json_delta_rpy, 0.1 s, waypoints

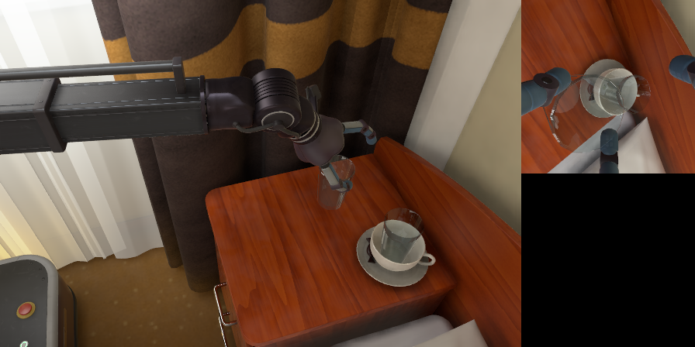R 974 -131 788, 60 9 -79, 52 -80 30, 84, tips 0 -43 146, 55 31 147, -38 23 148. Camera 659 -625 1384, 20 64 -75, 96 -29 0

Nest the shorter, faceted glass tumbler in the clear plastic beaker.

{"arm": {"position": {"x": 60.3, "y": -47.7, "z": 1.0}, "rotation": {"roll": -0.1, "pitch": -0.5, "yaw": -10.0}, "grip": 0.49, "thumb": {"thumb_x": 0.0, "thumb_y": 10.3, "thumb_z": -1.7}, "index": {"index_x": 0.4, "index_y": 0.1, "index_z": 0.0}, "middle": {"middle_x": 8.6, "middle_y": -12.1, "middle_z": -2.3}}}
